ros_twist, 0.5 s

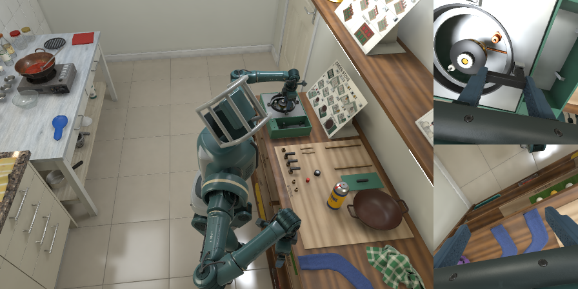R 271 -366 297, 0 0 -100, 0 100 0, 110. L 306 601 145, -2 3 -100, 27 -96 -4, 52. Base. Camera 139 -852 1390, -12 65 -75, 99 16 -1

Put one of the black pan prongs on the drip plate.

right_twist: {linear: {x: 0.000, y: 0.000, z: 0.000}, angular: {x: 0.00, y: 0.00, z: 0.00}}
right_gripper: {position: 0.110}
left_twist: {linear: {x: -0.001, y: 0.000, z: -0.028}, angular: {x: 0.02, y: -0.01, z: 0.00}}
left_gripper: {position: 0.043}
cmd_vel: {linear: {x: 0.000, y: 0.000}, angular: {z: 0.000}}
